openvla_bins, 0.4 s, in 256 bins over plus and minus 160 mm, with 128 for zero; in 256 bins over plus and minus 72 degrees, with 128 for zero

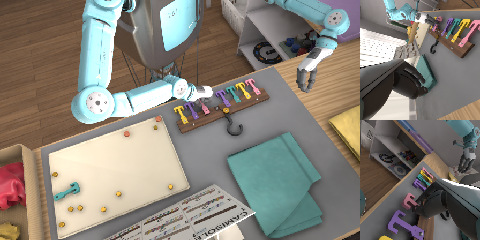R 92 -67 1011, 9 47 88, 94 -33 8, 0, tips 16 37 124, 17 55 125, 7 45 62. L 455 -118 887, 21 83 51, 86 -41 31, 10, tips 15 -34 124, 21 -59 125, 4 -59 125. Base. Camera 880, -5 -49 -87

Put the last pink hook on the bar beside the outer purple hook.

129 129 131 128 128 128 0 128 128 128 128 128 128 128 128 128 128 128 128 128 128 128 28 128 128 128 128 128 128 128 128 128 128 128 128
